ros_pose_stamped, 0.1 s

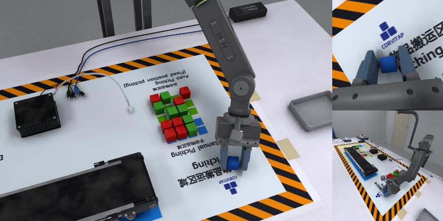R 703 92 25, 56 -24 -79, -39 -92 0, 37. Camera 1034 -196 731, -59 21 -78, 32 95 1
pose: {position: {x: 0.7026, y: 0.0920, z: 0.0253}, orientation: {x: 0.928, y: -0.190, z: 0.314, w: 0.065}}
gripper: {position: 0.0373}

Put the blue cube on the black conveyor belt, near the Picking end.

pose: {position: {x: 0.7026, y: 0.0920, z: 0.0253}, orientation: {x: 0.928, y: -0.190, z: 0.315, w: 0.065}}
gripper: {position: 0.0003}
